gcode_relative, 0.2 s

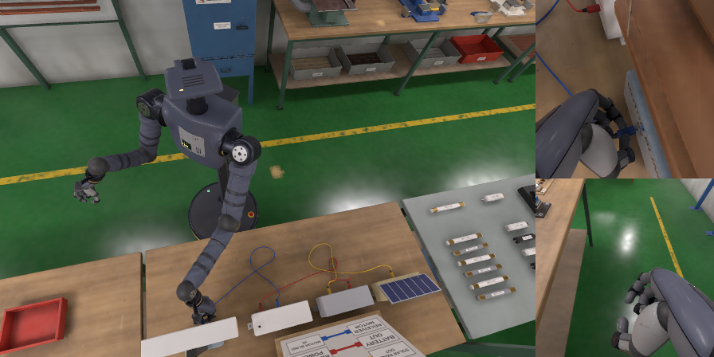R 501 -309 174, 35 26 -90, 34 -93 -14, 11, tips 17 29 106, 18 66 108, 6 44 74, -10 40 66, -22 39 60. L 655 372 37, 64 4 -77, 61 -64 47, 1, tips 17 -35 106, 18 -57 109, 6 -45 63, -10 -43 56, -22 -41 51. Base. Camera 586 526 1310, -46 -17 -87, -48 87 8

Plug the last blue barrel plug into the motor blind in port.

T1 G91 G1 X0.0 Y0.0 Z0.0 A0.0 B0.0 C0.0 S11.2
T2 G91 G1 X5.5 Y4.2 Z0.6 A0.0 B0.0 C0.0 S0.0
